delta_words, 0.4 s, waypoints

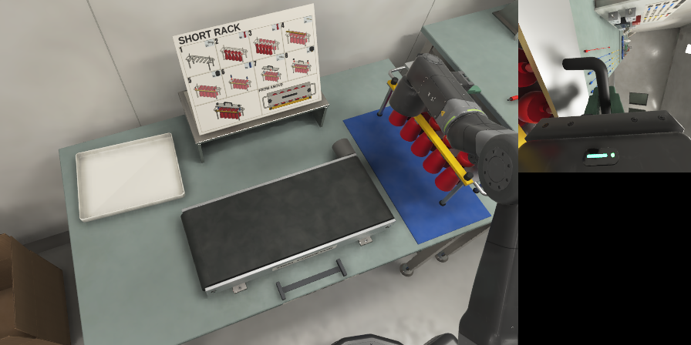R 560 730 663, 89 30 33, 28 -95 12, 16. Base. Camera 1082, 1 87 50, 100 -1 0

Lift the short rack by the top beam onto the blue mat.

R down 51 near 1 tipaway 0 close 16
